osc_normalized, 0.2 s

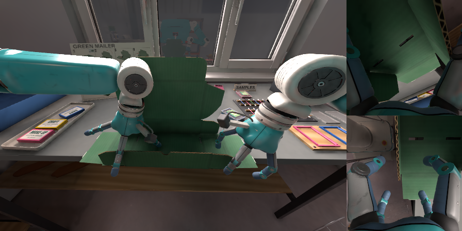R 346 -165 778, 1 21 -98, 68 -72 -15, 90, tips 0 -52 124, 51 0 123, 0 52 123, -51 0 123. L 409 149 766, -1 33 -94, -100 -7 -2, 126, tips 0 102 102, 103 0 102, 0 -102 103, -103 0 102. Base. Head 0 35. Camera 164 0 1043, 82 0 -57, 0 -100 0

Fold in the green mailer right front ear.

[0.000, 0.000, 0.000, 0.000, 0.000, 0.000, -0.43, 0.000, 0.000, 0.000, 0.000, 0.000, 0.000, 0.000, 0.000, 0.000, 0.000, 0.000, 0.000, 0.000, 0.000, 0.000, 0.000, 0.000, 0.000, -1.00, 0.000, 0.000, 0.000, 0.000, 0.000, 0.000, 0.000, 0.000, 0.000, 0.000, 0.000, 0.000, 0.000, 0.000, 0.000, 0.000, 0.000]
